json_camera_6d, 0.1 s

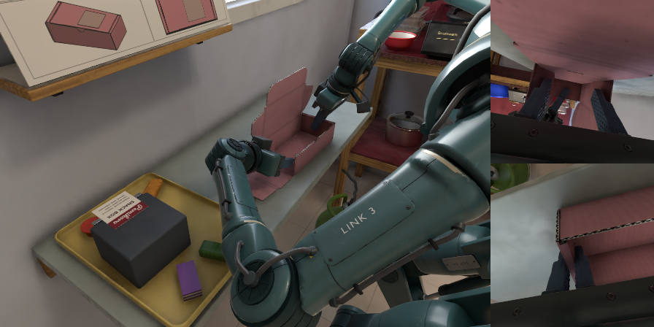R 199 -109 909, -28 63 72, -62 46 -64, 9. L 78 -15 790, 56 -2 83, -78 -35 51, 57. Base. Camera 475, -2 -82 -58
{"right": {"position": [0.199, -0.109, 0.909], "rotation": [0.736, 0.623, -0.265, -0.618, 0.459, -0.639], "gripper": 0.009}, "left": {"position": [0.078, -0.015, 0.790], "rotation": [-0.283, 0.935, 0.215, -0.782, -0.355, 0.513], "gripper": 0.057}, "base": [0.000, 0.000, 0.000]}

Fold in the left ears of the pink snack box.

{"right": {"position": [0.199, -0.109, 0.910], "rotation": [0.737, 0.623, -0.263, -0.617, 0.461, -0.638], "gripper": 0.004}, "left": {"position": [0.070, -0.009, 0.782], "rotation": [-0.298, 0.927, 0.227, -0.776, -0.373, 0.508], "gripper": 0.053}, "base": [0.000, 0.000, 0.000]}
